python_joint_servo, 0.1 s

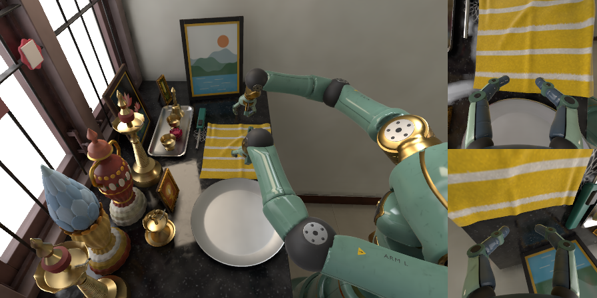R joints 47 75 -33 89 62 -92 8, 392 -466 75, 20 -26 -94, 98 0 21, 30, tips 0 -21 97, 0 20 97. L joints 88 -16 -88 63 -101 59 -103, 392 -261 74, 18 -50 -85, -98 0 -21, 30, tips 0 21 96, 0 -20 97. Torso joints 462. Camera 421 257 644, 4 -69 -72, -100 -4 -1
right.servo_j([0.822, 1.304, -0.582, 1.560, 1.082, -1.604, 0.131])
right.gripper.move(0.030)
right.move_thumb(0.000, -0.021, 0.097)
right.move_index(0.000, 0.020, 0.097)
left.servo_j([1.538, -0.280, -1.533, 1.097, -1.754, 1.035, -1.802])
left.gripper.move(0.030)
left.move_thumb(0.000, 0.021, 0.096)
left.move_index(0.000, -0.020, 0.097)
torso.move(0.462)

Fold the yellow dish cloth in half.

right.servo_j([0.877, 1.204, -0.638, 1.438, 1.017, -1.696, 0.052])
right.move_thumb(0.000, -0.022, 0.097)
right.move_index(0.000, 0.021, 0.097)
left.servo_j([1.465, -0.318, -1.504, 0.951, -1.655, 1.057, -1.917])
